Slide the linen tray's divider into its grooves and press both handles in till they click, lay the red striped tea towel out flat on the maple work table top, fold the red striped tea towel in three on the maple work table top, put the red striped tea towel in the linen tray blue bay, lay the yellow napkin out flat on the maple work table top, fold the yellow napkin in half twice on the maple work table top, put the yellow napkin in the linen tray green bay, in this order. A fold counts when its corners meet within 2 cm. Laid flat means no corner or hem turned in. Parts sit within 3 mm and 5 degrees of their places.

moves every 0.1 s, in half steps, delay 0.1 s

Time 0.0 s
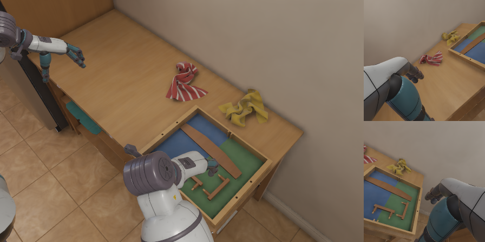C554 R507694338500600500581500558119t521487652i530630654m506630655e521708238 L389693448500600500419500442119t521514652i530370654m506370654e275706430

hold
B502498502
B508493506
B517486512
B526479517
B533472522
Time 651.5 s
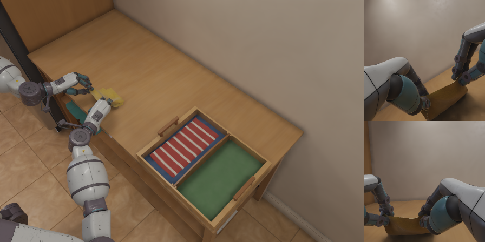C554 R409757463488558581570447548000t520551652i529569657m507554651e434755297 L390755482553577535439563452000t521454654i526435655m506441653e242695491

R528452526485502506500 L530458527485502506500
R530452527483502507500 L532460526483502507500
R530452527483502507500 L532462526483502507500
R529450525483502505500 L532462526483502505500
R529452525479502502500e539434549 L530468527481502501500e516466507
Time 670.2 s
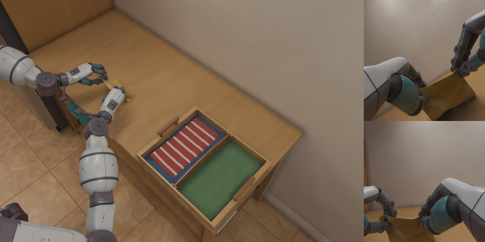C554 R422752473485553584569445547000t520551652i529569657m507554651e431760305 L402754496553575538441566454000t522447650i530429654m506430652e253691494

R473532470502500499500 L475526476t502486495
R475532471 L476526477e490512496
R476534473e475520471 L478526477
R479532474 L478524477
R479530474 L478526478i500515495
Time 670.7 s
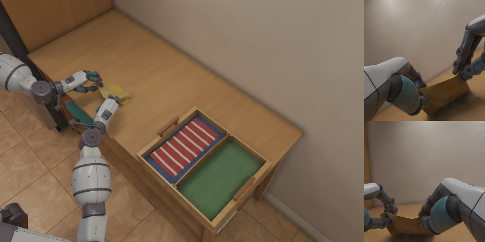C554 R415760467486552584569444546000t520551652i529569657m507554651e423766297 L397760489554575539441566454000t522447650i530428654m506430652e250695493

R480526476 L479524480
R480526478 L479524480m500504499e492510497
R481526480 L480522482t502485494
R483522483 L483520485
R486520486 L486520486t501484494i499515494
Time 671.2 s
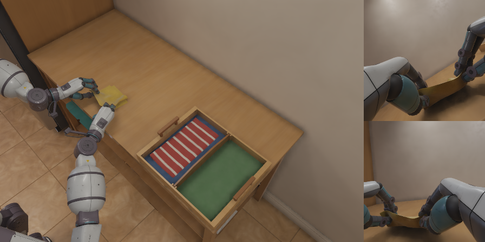C554 R410766461486552584569444546000t520551652i529569657m507554651e417771291 L391766484554575539441566454000t522448651i531429654m506430653e248699492

R489516489 L489516489
R493510492 L493510492
R496504495 L497506497m500504498
hold
hold
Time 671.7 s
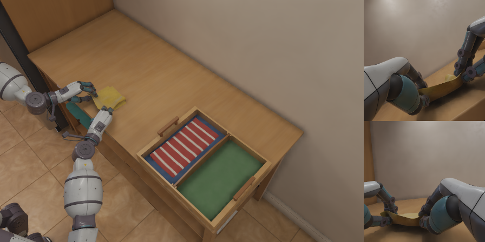C554 R408769459486552584569444546000t520551652i529569657m507554651e413773289 L389769482554575539441566454000t522447651i531429654m506431653e247701491

hold
Rt504525489i499475489m500499499 Lt501486495i498514495m500503499
R499500498t503511495i500489495m499508501 L497498499t500496498i499507497m500499500
Rt501495500i500501498m499511502 Lt499508502i499499500m500495502
Rt500489501i498509500m499518504 Lt499512502i500496500m500494502
Rt500487502i499507499m499514503 Lt499512502i500495500m500494502
Ri499506498m500513502
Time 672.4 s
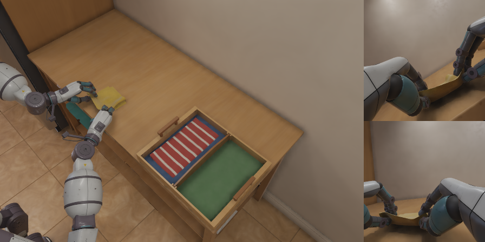C554 R408769459486552584569444546000t521548652i530571655m506564653e413773288 L389769482554575539441566454005t522453652i530428654m506427654e246701491

Rt500497501i500500499m500505501 Lt500502500i500499500m500499500
hold
Rt500501500
R497500499
R497500497t500498500i500502500m500502500e506496498 L499498498t500504500i500496500m500496500
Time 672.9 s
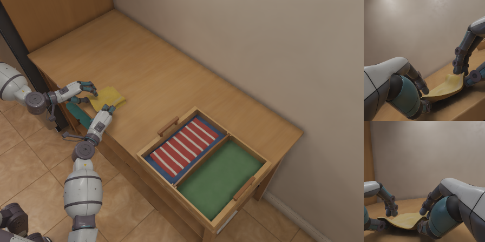C554 R408769459486552584569444546015t521540654i530576655m506576655e413773288 L389769482554575539441566454015t521460653i530425654m506424654e246701491

R497500497t500494500i500506500m500506500 L499498496t500507500i500492500m500493500
R499498496t500493500i500508500m500507500 L499496496t500507500m500493500
R496498495i500506500 L497498497
R496498495t500501500i500499500m500499500 L494496496
R495500493t500499500i500501500m500501500 L493496494t500504500i500497500m500496500e498494501
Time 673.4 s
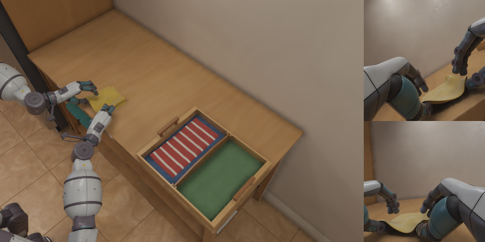C554 R407769458486552584569444546028t521534654i530583655m506582655e414773288 L389768481554575539441566454029t521467653i530417654m506417654e246701491

R494498490t500496500i500504500m500504500 L490496491i500497500
R491498484i500505500 L486500486
R491498482 L480500482
R487500479 L477498479
R487500479 L477498479e486498497
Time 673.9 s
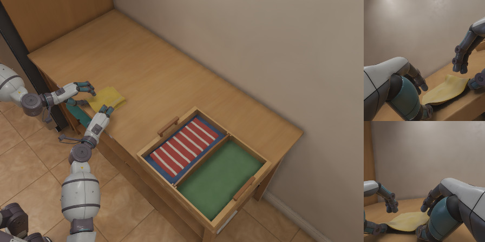C554 R405769455486552584569444546035t521530654i530586655m506586655e413773285 L386768479554575539441566454036t521470653i530414654m506413654e244701491

R487498477 L477500479
R488496477 L478500483
R490496476 L476498484
R490488476t501498500i500501500m500502500e506490478 L474490484t501504500i500496500m500497500
R494478474t501495500i500505500m500505500 L474480484t501507500i500493500m500493500
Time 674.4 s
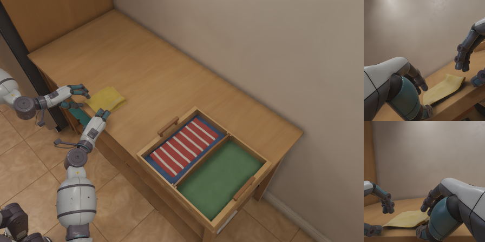C554 R402768449486552584569444546036t521530654i530586655m506586655e411773279 L380767474554575539441566454036t521470653i530414654m506413654e239701490

R495472472t500493500i500507500m500507500 L473472487
R496468469 L472468490e468478496
R498470473 L474468493
R499476481 L480476493
R499488492 L488486496
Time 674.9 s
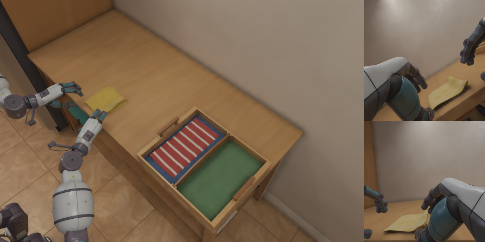C554 R401761442486552584569444546049t521523654i530593655m506593655e414769273 L373761471554575539441566454049t522477653i530407654m506407654e232697488

R499494498
hold
hold
hold
R506498510498504501500 L508498510496500500500
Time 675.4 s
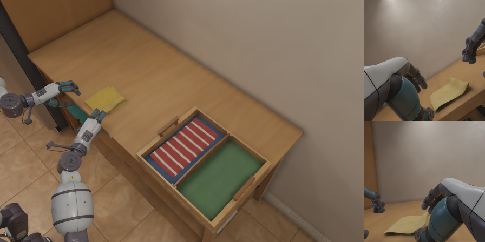C554 R401760441486552584569444546050t521523654i530593655m506593655e415768273 L371759470554575539441566454050t522477653i530407654m506407654e230696488

R516496524495508504500 L517496521491500499500
R526492543490512506500e525500561 L535494540484500498500e509484507
R536490557484516509500 L549492553475500497500
R542488567482520509500 L558488565471500497500e522476511
R544488573482522509500 L560488569470500495500
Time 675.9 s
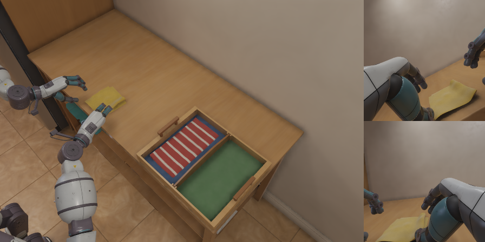C554 R407758450491558581576451543050t521523654i530593655m506593655e419768283 L379758478555579529442560445050t522477653i530407654m506406654e232694489

R543492575481518507500e516494605 L562490570471502497500e530478511
R542496578483510505500 L565498566473502496500
R536502580486502501500 L569504565477504496500e546488514
R529512579487498501500 L568516563478504500500
R527512578487496501500e520474576 L568516563480506499500
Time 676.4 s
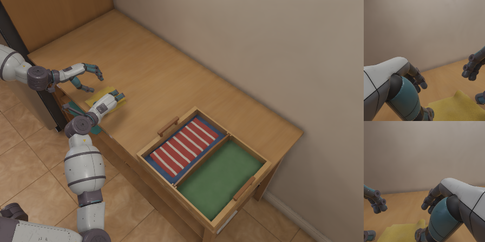C554 R417758469495568573582461542050t521523654i530593655m506593655e423767308 L396758494557581509442548434050t522477653i530407654m506406654e241690492

R526512576489494500500 L565520560482506499500
R525514568491494499500 L561524555487504499500e558502509
R520520556492496501500 L555526547489504500500
R516518539496498500500e504486533 L542524535493502499500
R510518524 L525522524496500500500
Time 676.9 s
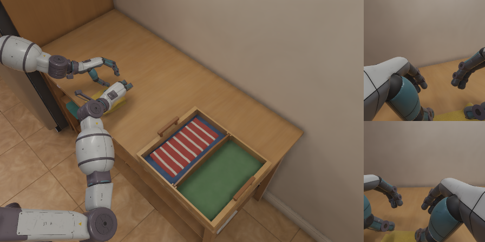C554 R423762486492574567581466548050t521523654i530593655m506593655e426761325 L411763507557582495439538431050t522477653i530407654m506406654e255689495

R505516513 L512518513
R503512507500500500500 L507512506
R501506504
hold
hold
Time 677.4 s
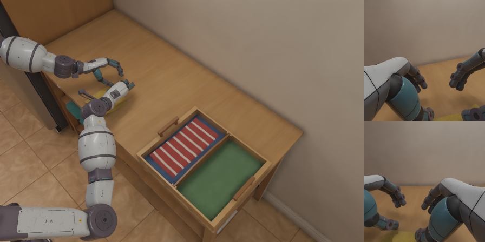C554 R424765489492574566580465549050t521523654i530593655m506593655e426761328 L414766509557582494439538430050t522477653i530407654m506406654e260692495

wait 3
R502498499 L500502500
R506498498 L500506500
R510496494 L500510500
R512498493 L500512500
R514496492 L500512500
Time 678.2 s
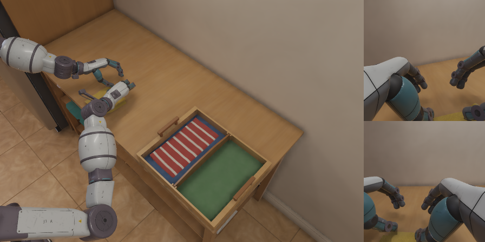C554 R425765488492574567580465549050t521523654i530593655m506593655e426760327 L414767509557582494439538430050t522477653i530407654m506406654e260693495

R512496493 L500512500
R512498493 L498510501
R511500496
R510504494 L500506500t499501501
R509506494
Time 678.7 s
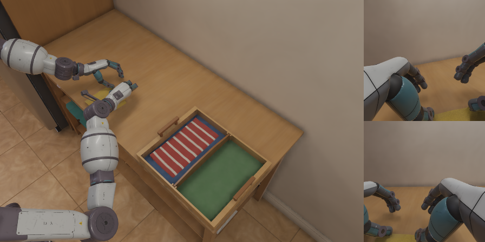C554 R428764486492574567580465549050t521523654i530593655m506593655e428759325 L414769510558582494439538430049t523476653i530407654m506406654e260694494

R508508493 Lt498502501
R509508494
R509508494 Lt497503500
R509508494
R509508494 Lt497504500
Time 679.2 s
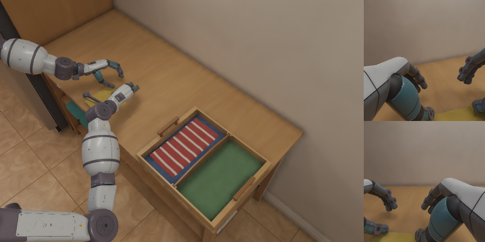C554 R430766485492574567580465549050t521523654i530593655m506593655e428760323 L414769510557582494439538430048t523476654i530407654m506406654e260694494

R509508494e507496491
R507506495 Lt497504500
R507506495
R505506496
R505508496 Lt496504500
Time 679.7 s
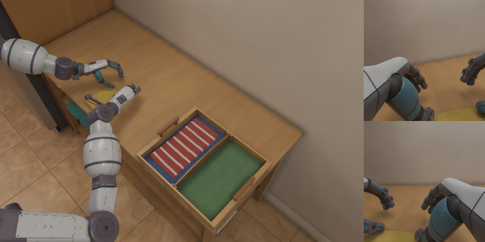C554 R432768483492574567580465549050t521523654i530593655m506593655e429759321 L414769510557582494439538430049t522476653i530407654m506406654e260694494

R503506497
Lt496505500
R502502499
hold
hold
R501500502
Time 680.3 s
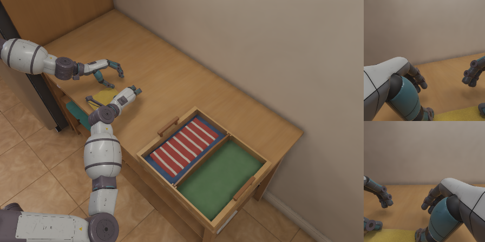C554 R432768482492574567580465549050t521523654i530593655m506593655e429760320 L414769510558582494439538430049t522477653i530407654m506406654e260694494

Lt496505500
R501500504
hold
hold
Lt496506500
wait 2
L497508499
hold
L495508498
L493508499
L493506499
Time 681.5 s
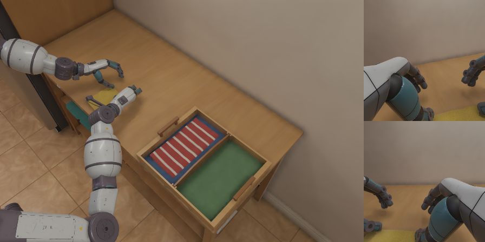C554 R433768483492574567580465549050t521523654i530593655m506593655e429760320 L414769509558581494439538430049t521477653i530407654m506406654e260694494

L493506499
L493506499
L493508499t497506501
hold
L496508500t497507501
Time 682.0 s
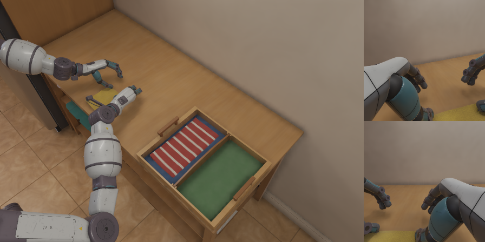C554 R433768483492574567580465549050t521523654i530593655m506593655e429760320 L412769509558582494439538430049t521477653i530407654m506406654e258694494

hold
L497508499
hold
Lt496508500
hold
R500498500 L499506498t496509500
R501496502 L500502500e501494502
R501490502 L498496501
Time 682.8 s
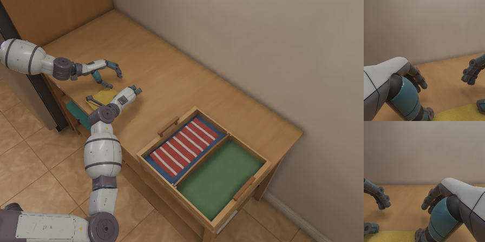C554 R433768483492574567580465549050t521523654i530593655m506593655e429760320 L412769509558582494439538430049t521477653i530407654m506406654e258694494

R500484500 L498488501
R499476498 L494482502502502499500t498508500i500497500m500498500
R495476498497498499500 L490476502506504498500t500503500
R487476494496498495500e512482504 L480476504511506496500t502497500
R477476492493498492500 L469478504519510494500t503494500
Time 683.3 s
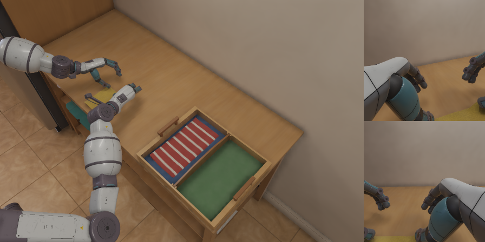C554 R432764482491575566580465549050t521523654i530593655m506593655e430758321 L411766509558581495439539431061t518486653i530405654m506405655e256692494

R468478491491496488500 L459482506525514492500
R462480491488494487500 L454484503527518491500
R462480491488496487500 L453484506529518491500
R462480491488496487500 L452484504528518489500e433536477
R465488494489496489500 L454490503523516488500t500502500i500497500m500497500
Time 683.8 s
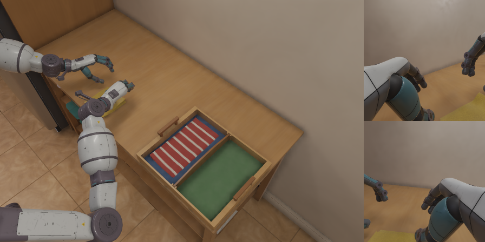C554 R425759480497580560575462554050t521523654i530593655m506593655e433755323 L402760511563578504434555449056t521481653i530404654m506405655e242697491

R473492498490496491500 L460496503519514488500
R476496499491496493500e507486517 L468500500515514490500i500498500e451556470
R480498499493498494500 L474502500512512491500
R487500499496498495500 L482500499508508493500
R493502499497500497500 L488502498504504494500
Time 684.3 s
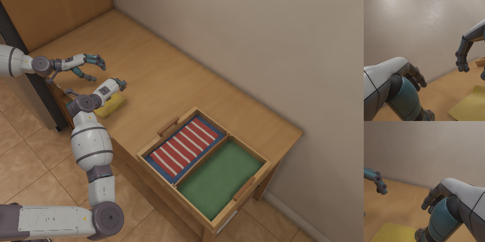C554 R418757479502584554570461559050t521523654i530593655m506593655e434752327 L393758512570571509434568468060t521482653i530402654m506402655e229708485

R495500498497500497500 L491502499502504495500
R494500500 L492502497503504497500
R494500500497498499500 L504498488504508494500
R493500499497498499500 L510490483505510491500
R493500499497500497500 L498502490504506494500
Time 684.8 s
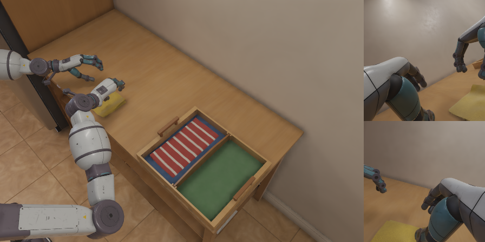C554 R416757479503585552569461561050t521523654i530593655m506593655e434752328 L391758511573568508436572473060t521482653i530402654m506402655e225718480

R493502499 L477506512e487602436
R489500500497500497500 L469508515506500498500e492616421
R485500500496498495500 L464512508509506494500e504634402
R480500499493498494500 L466508501511510489500
R480502497493498492500 L463502500514512486500
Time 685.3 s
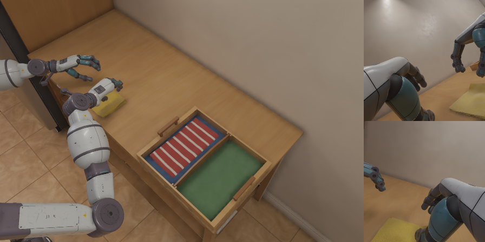C554 R414757478505587550568461562050t521523654i530593655m506593655e434752330 L386759511575565508437575479060t521482653i530402654m506402655e224746462

R476504499492498490500 L461504500516514485500
R476502499493498492500 L466502501514512486500
R481500501493498494500 L477502501509510490500
R489500500e504492511 L489500500506506493500
L497498499
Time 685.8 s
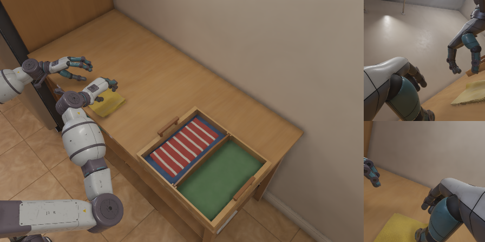C554 R409758478510589544564460566050t521523654i530593655m506593655e433751334 L377760512583556507444583494060t521482653i530402654m506402655e228766444

hold
hold
hold
hold
hold
R499502498
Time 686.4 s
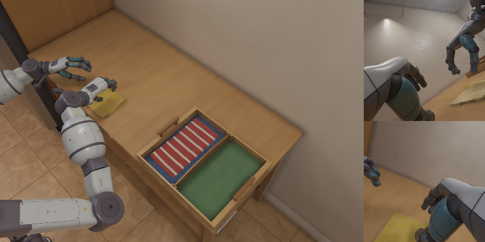C554 R409758478510589544564460566050t521523654i530593655m506593655e433751334 L377760511584555507446584496060t521482653i530402654m506402655e229767443

hold
hold
hold
R501502502 L499498498498498501500
R499506503 L498496494496496501500
R496512506 L497494488493492503500
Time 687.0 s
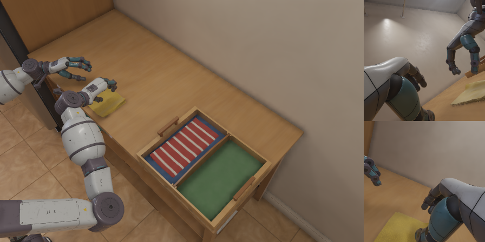C554 R409758477510589544564460566050t521523654i530593655m506593655e433751334 L377759511583555507446584495060t521482653i530402654m506402655e228767443

R494518507 L497494482490488506500
R492520507 L498492479488484507500
R494520507 L496490480489484504500
R494518507 L496492480489486504500
R496518506 L498492479491488504500
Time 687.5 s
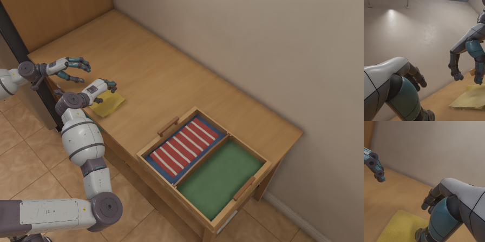C554 R407762479510589544564460566050t521523654i530593655m506593655e431753335 L376758507580559511443580481060t521482653i530402654m506402655e215752451

R495514504 L500488478491488504500
R497514503 L498492479491488504500e468350588
R499510503 L492492486491486506500
R500512500 L493496481490486506500e494412543
R500510500 L493492483488484507500
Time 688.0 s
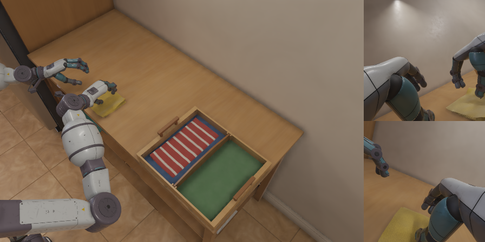C554 R406766480510589544564460566050t521523654i530593655m506593655e430755335 L375756502576563515443576468060t521482653i530402654m506402655e208721470

R499510498 L494494479486484508500
R498508501 L496490480488484507500
R498506501 L495494476490486506500
R498504501 L493494473491486504500
R497500497e504496499 L487498467494488502500
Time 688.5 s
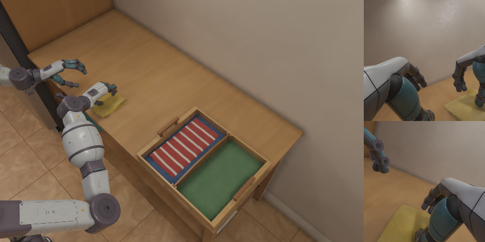C554 R406768480510589544564460566050t521523654i530593655m506593655e429755334 L373754497570569518445569452060t521482653i530402654m506402655e208712473

R495500493 L481502458500490500500
R494498491 L475504454504492499500
R493500492 L470508452507492495500
R493500492 L469508450507494495500e481502486
R492502490 L471510449507494495500
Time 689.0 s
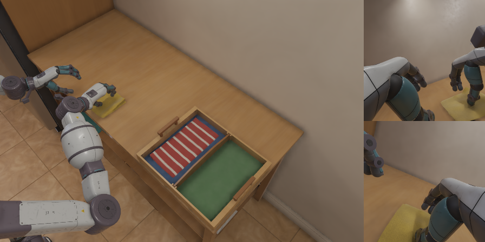C554 R405768479510589544564460566050t521523654i530593655m506593655e429756333 L367755487570567525450570449060t521482653i530402654m506402655e204713470

R492500490 L472506451507494495500
R493500492 L473508455507494495500
R495500493 L477506464506496498500
R496500495 L484506476504496499500
L493502488
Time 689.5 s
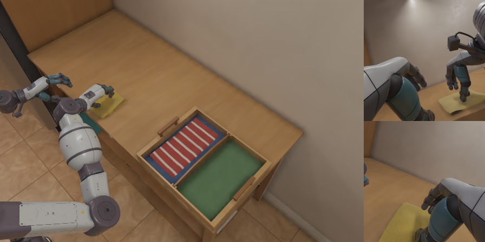C554 R403768476510589544564460566050t521523654i530593655m506593655e429756332 L360757476571564531455574450060t521482653i530402654m506402655e200714467

hold
L500500500
hold
hold
R503500501
R505502507
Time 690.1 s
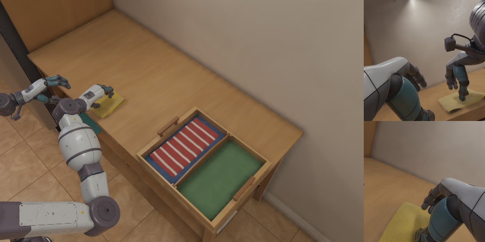C554 R403768476510589544564460566050t521523654i530593655m506593655e429756332 L360757475571563532456575450060t521482653i530402654m506402655e200714467

R509502512
R510500515
R513498516e506490510
R512498514
R512500513
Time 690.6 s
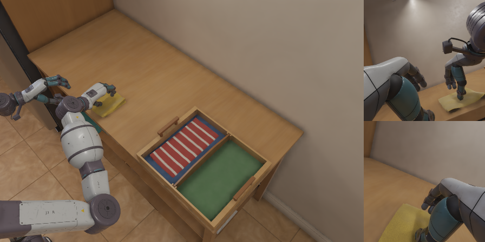C554 R405768480510589544564460566050t521523654i530593655m506593655e429755334 L360757475571563532456575450060t521482653i530402654m506402655e200714467

R508502510
hold
R503504501
R502506499
hold
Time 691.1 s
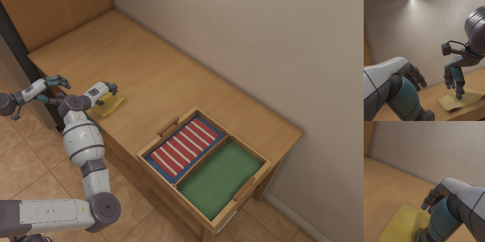C554 R407768481510589544564460566050t521523654i530593655m506593655e429755335 L360757475571563532456575450060t521482653i530402654m506402655e200714467

hold
R499504498t500499499m500500499
R496504495
R495504493
R493502492
R493500492t500497501
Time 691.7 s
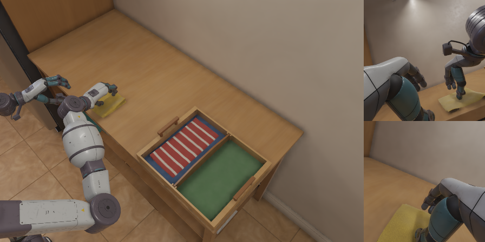C554 R406769480510589544564460566048t522525652i530593655m506593654e429755334 L360757475571563532456575450060t521482653i530402654m506402655e200714467

R493500492t499497501
R493500494t499496501
R494502496
R495502498
hold
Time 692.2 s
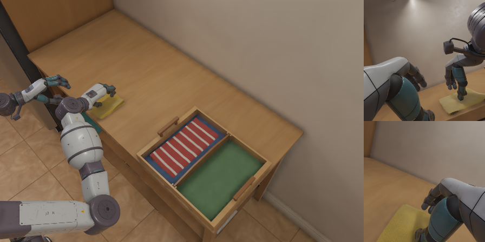C554 R405769478510589544564460566049t522524653i530593655m506593654e429756333 L360757475571563532456575450060t521482653i530402654m506402655e200714467

hold
hold
R497502497t500496500
R494502491
R488504487
R486504486e501500493
